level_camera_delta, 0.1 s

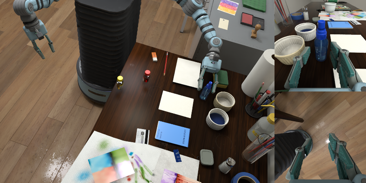R -339 883 878, 25 97 -7, -81 16 -57, 44. L 431 910 742, -20 39 -90, -98 0 22, 52. Camera 1712, 8 79 60, 99 -11 0

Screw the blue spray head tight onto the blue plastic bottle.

R500500500500500500500 L503493518500501500500
